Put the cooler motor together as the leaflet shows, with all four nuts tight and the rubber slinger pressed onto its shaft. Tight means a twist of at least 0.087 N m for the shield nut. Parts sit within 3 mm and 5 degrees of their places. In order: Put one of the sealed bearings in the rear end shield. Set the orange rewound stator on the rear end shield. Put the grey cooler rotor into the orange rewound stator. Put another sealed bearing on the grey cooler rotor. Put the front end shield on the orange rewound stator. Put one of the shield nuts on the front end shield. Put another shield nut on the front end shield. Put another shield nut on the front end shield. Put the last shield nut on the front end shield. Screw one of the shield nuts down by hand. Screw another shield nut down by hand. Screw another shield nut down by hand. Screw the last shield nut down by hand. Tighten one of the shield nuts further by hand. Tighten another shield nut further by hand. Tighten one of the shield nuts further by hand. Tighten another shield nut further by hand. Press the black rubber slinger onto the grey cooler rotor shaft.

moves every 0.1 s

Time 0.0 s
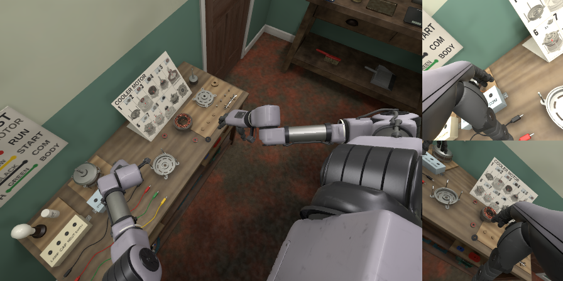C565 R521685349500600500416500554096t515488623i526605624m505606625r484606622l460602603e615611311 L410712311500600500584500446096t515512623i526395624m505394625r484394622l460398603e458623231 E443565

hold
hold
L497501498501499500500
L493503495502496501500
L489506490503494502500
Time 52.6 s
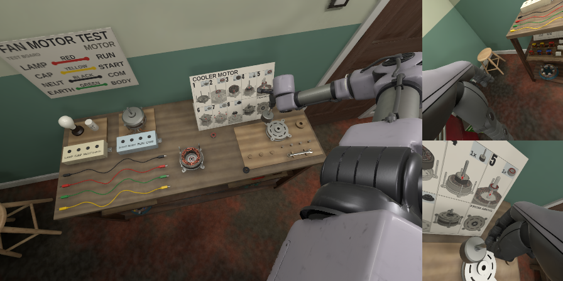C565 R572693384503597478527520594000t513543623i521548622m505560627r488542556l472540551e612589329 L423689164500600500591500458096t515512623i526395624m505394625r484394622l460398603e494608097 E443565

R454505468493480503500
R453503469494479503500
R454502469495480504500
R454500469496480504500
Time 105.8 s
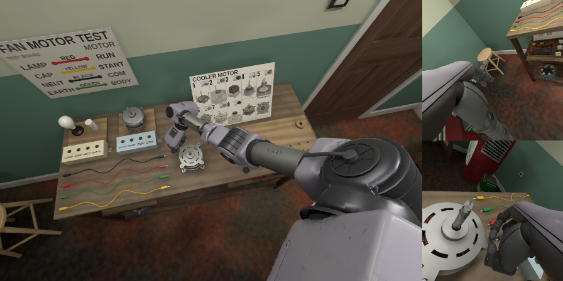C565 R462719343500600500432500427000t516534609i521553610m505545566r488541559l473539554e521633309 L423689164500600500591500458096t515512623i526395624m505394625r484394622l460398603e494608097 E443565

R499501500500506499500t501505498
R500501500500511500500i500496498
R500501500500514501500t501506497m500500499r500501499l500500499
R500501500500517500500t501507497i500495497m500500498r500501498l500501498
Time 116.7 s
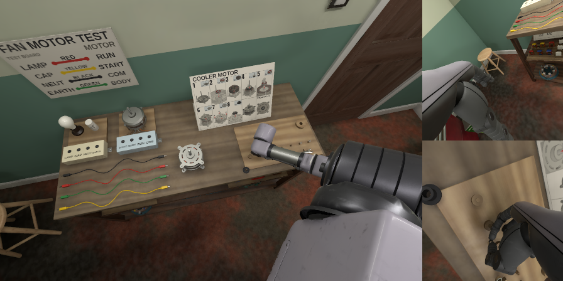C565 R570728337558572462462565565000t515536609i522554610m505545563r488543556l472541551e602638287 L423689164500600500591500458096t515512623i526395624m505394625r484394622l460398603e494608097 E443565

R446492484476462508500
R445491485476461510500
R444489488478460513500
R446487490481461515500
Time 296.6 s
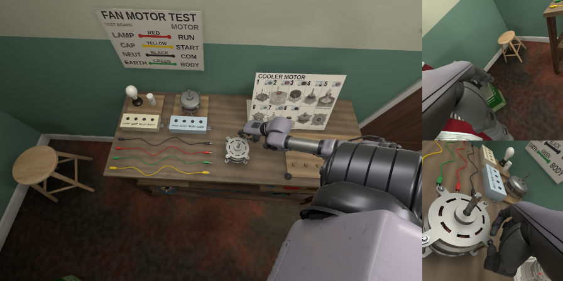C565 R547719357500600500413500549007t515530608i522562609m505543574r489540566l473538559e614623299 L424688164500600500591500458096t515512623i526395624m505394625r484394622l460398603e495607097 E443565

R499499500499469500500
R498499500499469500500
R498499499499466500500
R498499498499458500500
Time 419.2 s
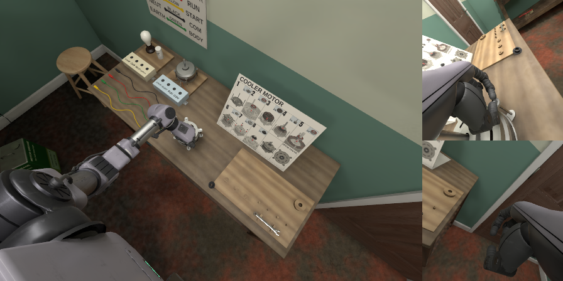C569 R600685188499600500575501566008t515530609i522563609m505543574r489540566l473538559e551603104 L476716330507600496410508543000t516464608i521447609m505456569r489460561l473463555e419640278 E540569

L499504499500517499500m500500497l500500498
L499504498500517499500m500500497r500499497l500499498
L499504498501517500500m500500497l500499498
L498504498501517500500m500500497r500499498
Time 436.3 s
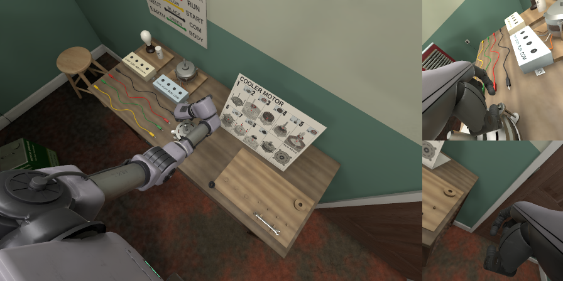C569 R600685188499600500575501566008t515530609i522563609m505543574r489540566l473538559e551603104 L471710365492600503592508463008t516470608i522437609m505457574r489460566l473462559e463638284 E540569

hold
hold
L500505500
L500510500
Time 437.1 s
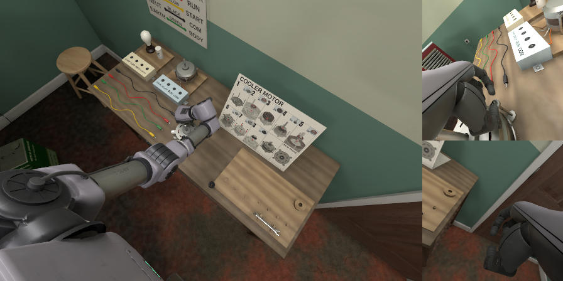C569 R600685188499600500575501566008t515530609i522563609m505543574r489540566l473538559e551603104 L470716365492600502592508463008t516470608i522437609m505457574r489460566l473462559e465636286 E540569

hold
Li500501500
L499502500t500497500i500505500
hold
L499503499500500500500t500496500i500505500
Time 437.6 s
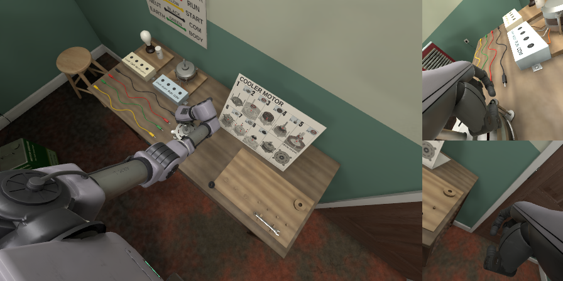C569 R600685188499600500575501566008t515530609i522563609m505543574r489540566l473538559e550603104 L471716365492600503592508463005t515469608i522441609m505457574r489460566l473462559e466636287 E540569

Lt500502501i500505500
L498503499t500502501i500505500
Li500504500
Li500504500
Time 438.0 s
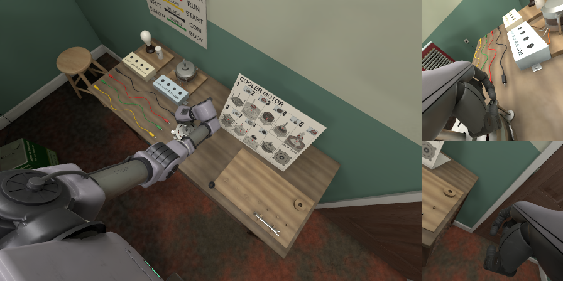C569 R600685188499600500575501566008t515530609i522563609m505543574r489540566l473538559e550603104 L471716365492600503592508463003t515470607i521447609m505457574r489460566l473462559e466636287 E540569

Lt501494499i500503498m500500499
Lt502485495i499511493m500500497r500500498l500500498
Lt503478490i499517487r500500497
Lt503478489i499518486m500500497l500500497
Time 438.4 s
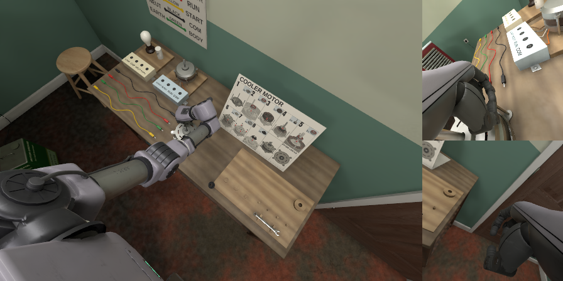C569 R600684188499600500575501566008t515530609i522563609m505543574r489540566l473538559e550603104 L471716365493600503592508463000t515462604i521454605m505457572r489460563l473462558e466636287 E540569

Lt503481490i499514490m500500497r500500497
L496503498500501500500t504482494i499514491m500500497r500500497l500500498
L496502500500506500500t507484494i499511493m500500497l500500498
L496502500500512500500t510486495i499506498m500500497r500500497l500500498
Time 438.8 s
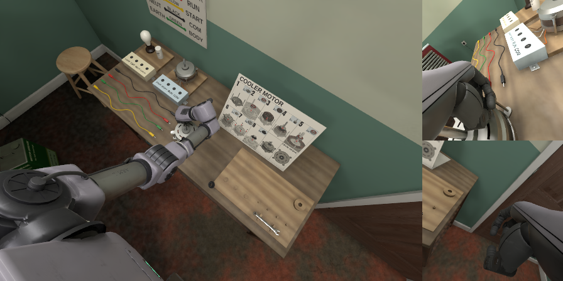C569 R600684188499600500575501566008t515530609i522563609m505543574r489540566l473538559e550603104 L471716365493600503590508457000t509452603i520468596m505457568r489460560l473462555e465637286 E540569

L496503500499516500500t511486493i500502501m500500497l500499498
L497502502500517500500m500499498r500499498
L498500503500517500500t506490495i500501501m500499498r500499498l500499498
L497501502500516500500m500499498l500499498
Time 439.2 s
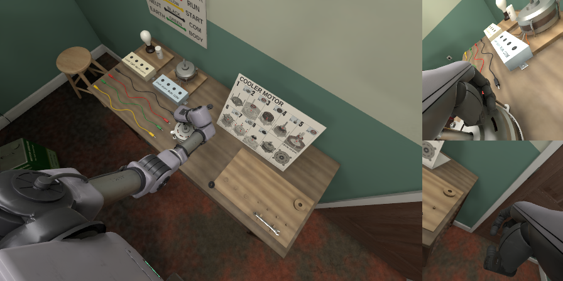C569 R600684188499600500575501566008t515530609i522563609m505543574r489540566l473538559e551603104 L471716365493600504577508437000t508446602i520470596m505455565r488459557l473461553e459641279 E540569

L497501502501517500500t511491494r500499498
L497501502501517500500t511490494m500500498r500499499l500499499
L498501503500517500500m500500499r500499499l500499499
L498501504500517500500
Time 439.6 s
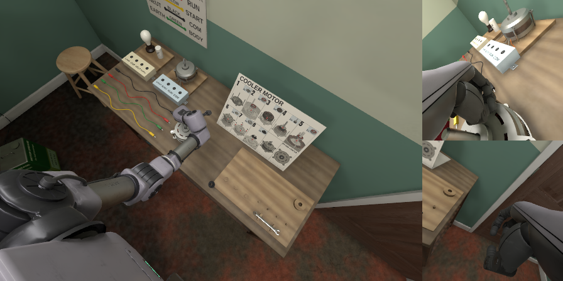C569 R600684188499600500575501566008t515530609i522563609m505543574r489540566l473538559e551603104 L471717364494600506560508420000t513444602i520470597m505455563r488458556l472460551e452644274 E540569

L498500505500511499500
Li500499500
L498500502500501500500
hold
hold
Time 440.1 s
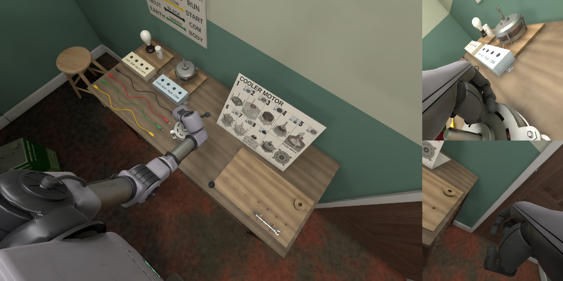C569 R600684188499600500575501566008t515530609i522563609m505543574r489540566l473538559e551603104 L471717365495600507555508417000t508444602i520471596m505455563r488457556l472460551e450645272 E540569

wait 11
Lt508492493
Lt507497496i500493504m500500502r500500501l500500501
Lt507511503i501480510m500501506r500501505l500501504
Lt504522507i502470513m500503509r500503507l501503506
Lt503527507m500502509r500501506l501502506
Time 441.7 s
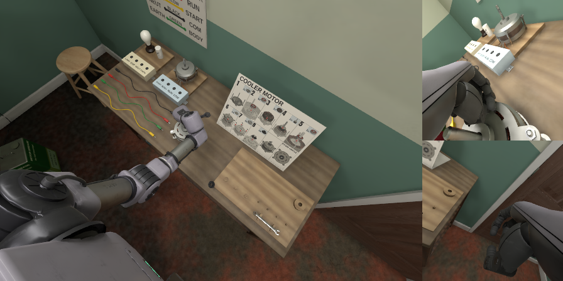C569 R600684188499600500575501566008t515530609i522563609m505543574r489540566l473538559e550603104 L471717365495600507555508417000t508444602i520469595m505457564r489460561l473462556e450645272 E540569

Lt504533508m500501509r500501506l500501505
Lt506532507m500500507
Lt506512502i501491503m500499504
Lt504502501m500499502
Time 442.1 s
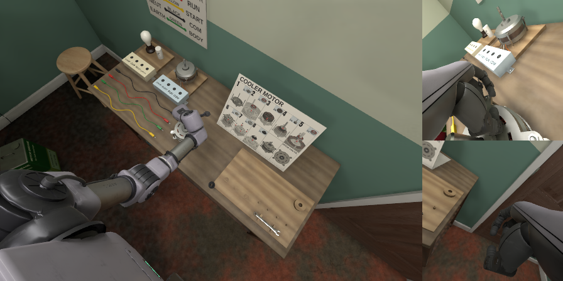C569 R600685188499600500575501566008t515530609i522563609m505543574r489540566l473538559e550603104 L471716366495600507555508417011t515474608i522439609m505457574r489460566l473462559e450645272 E540569

L499501498500494500500t502496500
L499497498500486500500t500495500i500499500
L499490499500478500500t499497501
L501484500500473500500
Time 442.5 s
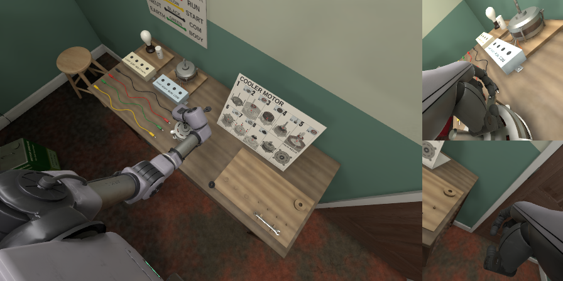C569 R600684188499600500575501566008t515530609i522563610m505543574r489540566l473538559e551603104 L470713365495600505573508432007t516470608i522438610m505457574r489460566l473462559e453644275 E540569

L501487500500480501500
L501494500
hold
hold
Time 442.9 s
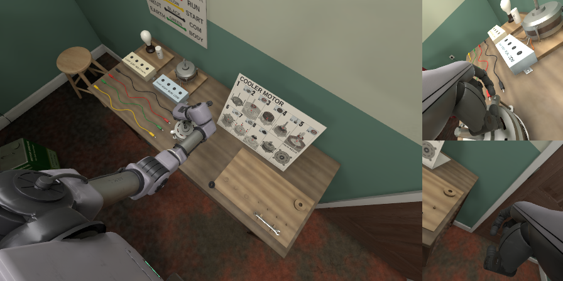C569 R600685188499600500575501566008t515530609i522563609m505543574r489540566l473538559e551603104 L470711365493600505581508441007t515469608i522438610m505457574r489460566l473462559e457642278 E540569

hold
hold
L495501502500486500500
L491502504500473499500
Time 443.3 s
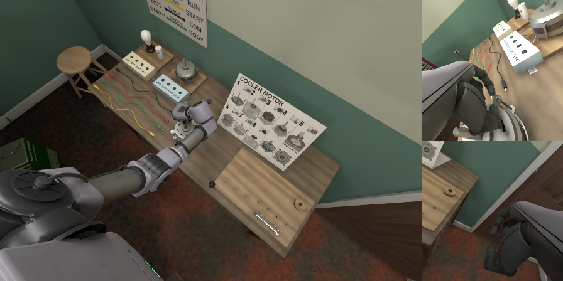C569 R600684188499600500575501566008t515530609i522563609m505543574r489540566l473538559e551603104 L469711365493600504587508452007t515469608i522438610m505457574r489460566l473462559e459641280 E540569

L490501507500468500500
L489501505500470500500
L493500503500481500500
hold
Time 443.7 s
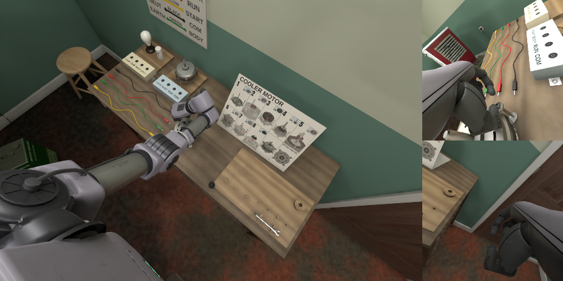C569 R600685188499600500575501566008t515530609i522563609m505543574r489540566l473538559e551603104 L466712367492600502598508484007t515469608i522438610m505457574r489460566l473462559e466632292 E540569

hold
hold
hold
L501504499
L501508498499501500500
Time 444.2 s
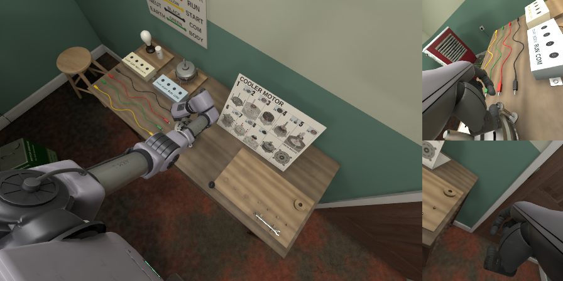C569 R600685188499600500575501566008t515530609i522563609m505543574r489540566l473538559e551603104 L466712367492600501599508485007t515469608i522438610m505457574r489460566l473462559e467632293 E540569

L501509499
L500507500500501500500
L500504500
L500503499
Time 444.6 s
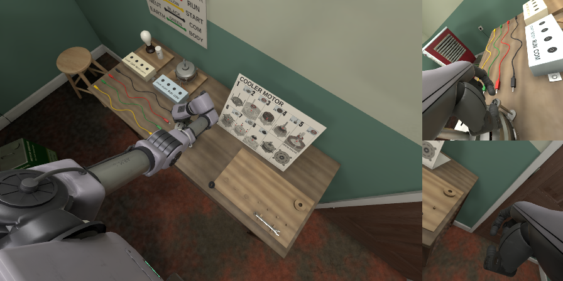C569 R600685188499600500575501566008t515530609i522563609m505543574r489540566l473538559e551603104 L466715366492600501598508484007t515469608i522438610m505457574r489460566l473462559e468630295 E540569

L500502500
hold
hold
hold
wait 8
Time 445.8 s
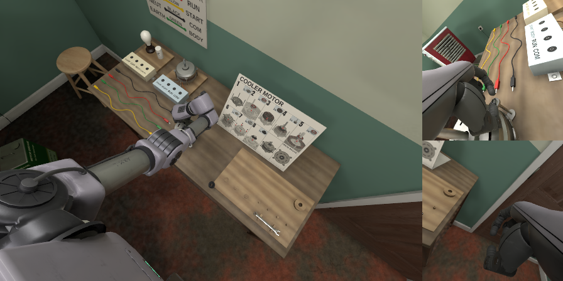C569 R600685188499600500575501566008t515530609i522563609m505543574r489540566l473538559e551603104 L466716367492600501598508483007t515469608i522438610m505457574r489460566l473462559e469630295 E540569

hold
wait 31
L500501499i500502500
L500502499t500497500i499505500
Lt500496500
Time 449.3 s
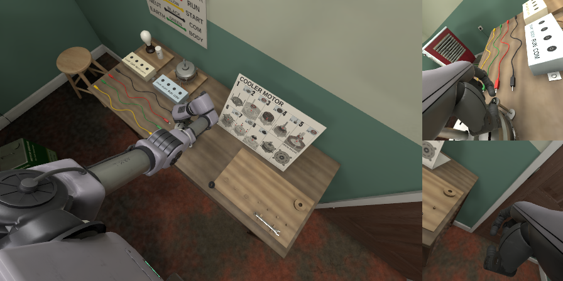C569 R600685188499600500575501566008t515530609i522563609m505543574r489540566l473538559e551603104 L466716366492600501598508483004t515468608i522441610m505457574r489460566l473462559e469630295 E540569

L499503499i499505500
L499503499t500497501i499505500
Li500505500
Lt500498501i500505500
Lt501499499i500503498
Lt502489495i499511493m500500498r500500498l500500498
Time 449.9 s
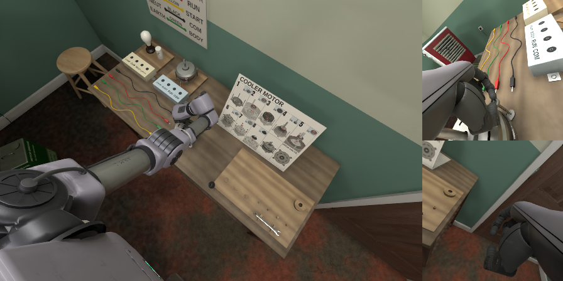C569 R600685188499600500575501566008t515530609i522563609m505543574r489540566l473538559e551603104 L466716367492600501598508484000t515465608i521446610m505456574r489460566l473462559e469629295 E540569

Lt503482491i499517488m500500497r500500497
Lt504479490i499519487m500500497l500500497
L500504497500501500500t504481490m500500497r500500497
L501504497499506500500t505480488m500500497r500500497l500500498
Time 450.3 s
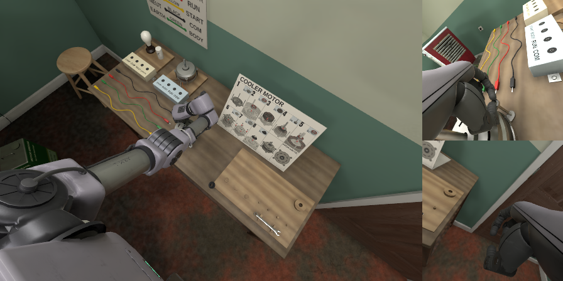C569 R600685188499600500575501566008t515530609i522563609m505543574r489540566l473538559e551603104 L466716367492600502598508483000t514464608i521448608m505456571r489460563l473462556e469630295 E540569

L501504496499511500500m500500497l500500498
L501504496499514500500m500500497r500500497l500500498
L500504497499516500500t504479488m500500497l500500498
L500504497499516500500i499519486m500500497r500499497l500499498
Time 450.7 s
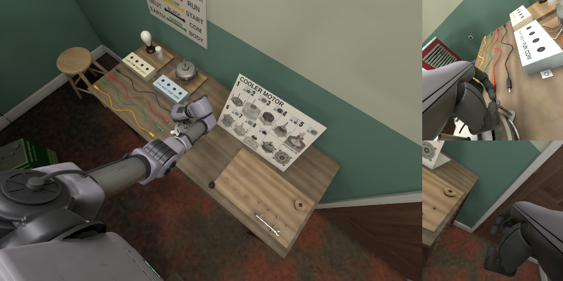C569 R600685188499600500575501566008t515530609i522563609m505543574r489540566l473538559e551603104 L466716367492600503594508467000t515465608i521447609m505456567r489460559l473462554e463636288 E540569

L500504497499514500500m500500497l500499498
L500504497499510500500r500499498l500499498
Lt503478487i498520486m500499498r500499498
Lr500499499l500499499
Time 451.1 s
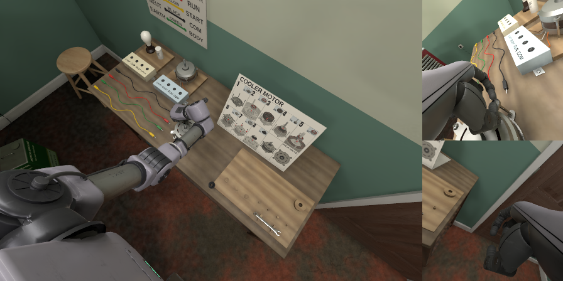C569 R600685188499600500575501566008t515530609i522563609m505543574r489540566l473538559e551603104 L466715367493600504589508455000t516465609i521447609m505456564r488459557l473461552e459639284 E540569

Lr500499499
L501504497499502501500i498520485l500499499
L500504497499508501500r500499500
L500505497499515500500
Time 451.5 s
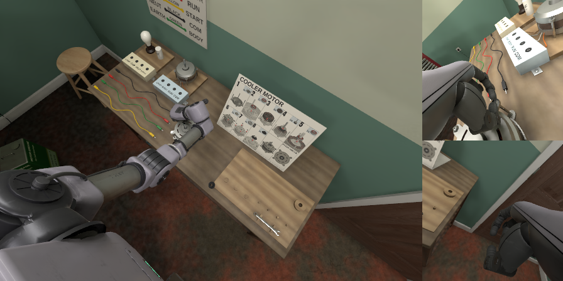C569 R600685189499600500575501566008t515530609i522563609m505543574r489540566l473538559e551603104 L466715367493600504585508449000t516465609i521447610m505455563r488457556l472460551e459640283 E540569

L500505498499518500500
L500505498499518500500
L500505498499512500500
hold
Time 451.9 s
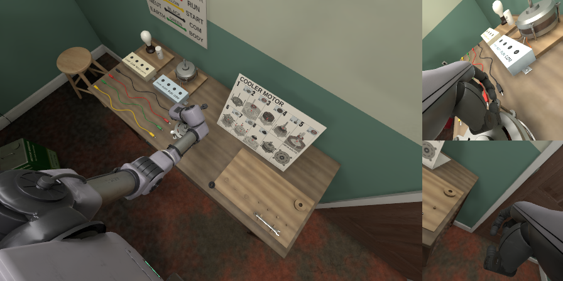C569 R600685188499600500575501566008t515530609i522563609m505543574r489540566l473538559e551603104 L466715367494600505574508433000t516466609i521446610m505455563r488457556l472460551e453643278 E540569

L501505497
hold
hold
Lt502483490i499514489m500500502r500501502l500501502
L500505497t501495496i500502496m500501507r500501505l500501504
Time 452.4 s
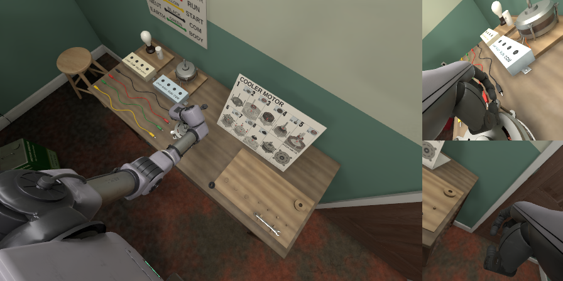C569 R600685189499600500575501566008t515530609i522563609m505543574r489540566l473538559e551603104 L466715367494600505574508433000t515465609i521446610m505455564r488458557l472461552e453643278 E540569

Lt501503499i501492499m500501507r500503509l500501506
Lt501505500i501492500m500500506l500500506
Lm500500506r500501505l500501504
Ll500501503
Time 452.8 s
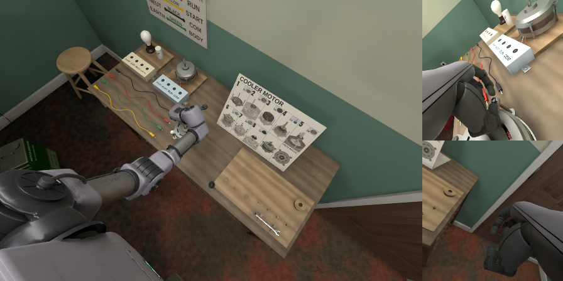C569 R600684188499600500575501566008t515530609i522563609m505543574r489540566l473538559e551603104 L466716367494600505573508433006t516468607i522438609m505456573r489460566l473462558e453643278 E540569

hold
L501502498500499500500
L509499496500494500500
L516494494500489501500
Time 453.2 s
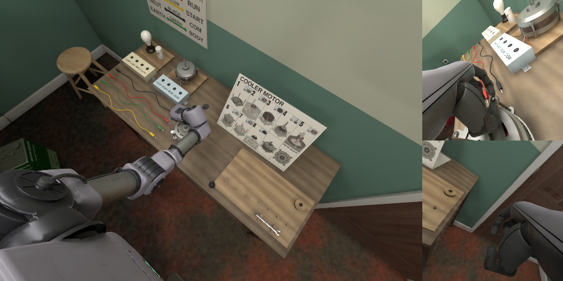C569 R600685188499600500575501566008t515530609i522563609m505543574r489540566l473538559e551603104 L468715366494600504577508437007t516469608i522436610m505456575r489460566l473462559e454642278 E540569

L515487496500488500500
L508483498500490500500
L500488499
hold
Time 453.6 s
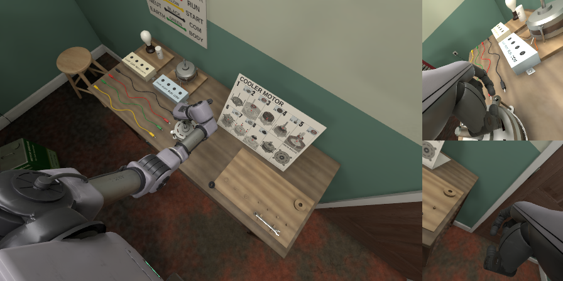C569 R600685188499600500575501566008t515530609i522563609m505543574r489540566l473538559e551603104 L471710365493600504584508446007t516469608i522438609m505456575r489460566l473462559e459641279 E540569

hold
hold
L486500503500499500500
L471501503500497500500
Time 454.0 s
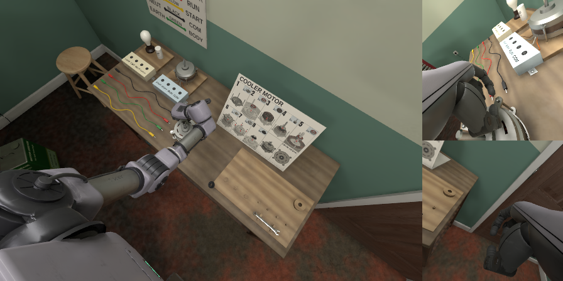C569 R600684188499600500575501566008t515530609i522563609m505543574r489540566l473538559e550603104 L467710365493600504584508447007t516469608i522438609m505456575r489460566l473462559e457641279 E540569

L458501496500496500500
L459501485500497500500
L470501468500497500500
L486501457500496500500
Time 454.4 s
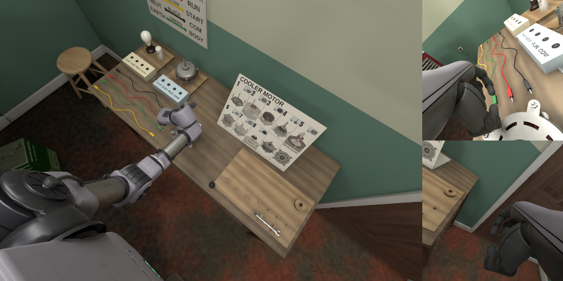C569 R600685188499600500575501566008t515530609i522563609m505543574r489540566l473538559e551603104 L452710356493600504587508451007t516469608i522438609m505456575r489460566l473462559e443645272 E540569

L501501460500496500500
L506501470
L505500484
hold
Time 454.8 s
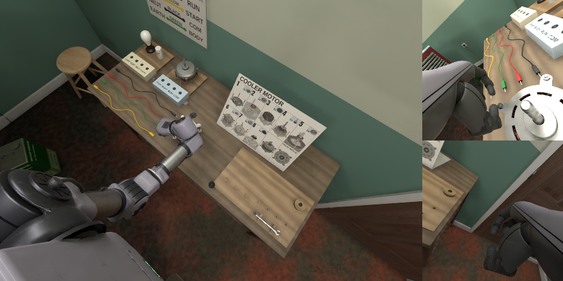C569 R600684188499600500575501566008t515530609i522563609m505543574r489540566l473538559e551603104 L454711345493600504588508454007t516469608i522438609m505456575r489460566l473462559e441648261 E540569

hold
hold
hold
L500505500500501500500
